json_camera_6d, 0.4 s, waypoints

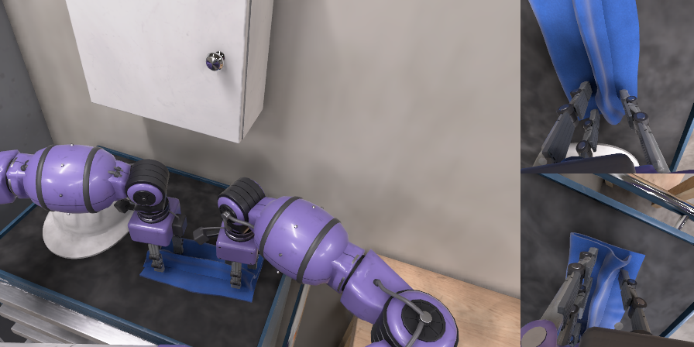R -49 221 863, -6 69 72, -16 70 -69, 43. L -225 188 879, -7 69 72, -16 70 -69, 43. Camera 1740, 8 -74 -67
{"right": {"position": [-0.049, 0.221, 0.863], "rotation": [0.984, 0.163, -0.069, -0.165, 0.704, -0.691], "gripper": 0.043}, "left": {"position": [-0.225, 0.188, 0.879], "rotation": [0.984, 0.166, -0.061, -0.162, 0.703, -0.693], "gripper": 0.043}}

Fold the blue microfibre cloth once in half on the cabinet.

{"right": {"position": [-0.048, 0.221, 0.864], "rotation": [0.984, 0.162, -0.069, -0.164, 0.704, -0.691], "gripper": 0.003}, "left": {"position": [-0.224, 0.188, 0.880], "rotation": [0.984, 0.166, -0.060, -0.161, 0.703, -0.692], "gripper": 0.003}}
